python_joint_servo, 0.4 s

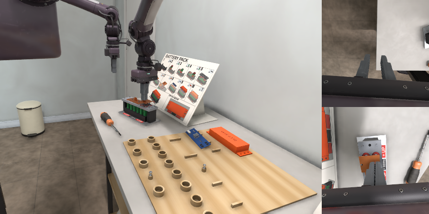R joints 103 2 -126 83 -56 16 -101, 489 3 112, 0 0 -100, -100 -6 0, 0. L joints 108 48 -124 83 -70 14 -78, 540 340 171, 0 0 -100, -37 -93 0, 23. Torso joints 838. Base. Camera -64 -695 389, 64 69 -34, 74 -67 5
right.servo_j([1.793, 0.036, -2.202, 1.454, -0.973, 0.280, -1.769])
right.gripper.move(0.000)
left.servo_j([1.878, 0.839, -2.168, 1.443, -1.229, 0.247, -1.365])
left.gripper.move(0.023)
torso.move(0.838)
base.move(0.000, 0.000, 0.000)

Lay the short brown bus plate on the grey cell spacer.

right.servo_j([1.784, 0.036, -2.208, 1.451, -0.967, 0.275, -1.772])
left.servo_j([1.878, 0.838, -2.168, 1.442, -1.229, 0.248, -1.365])
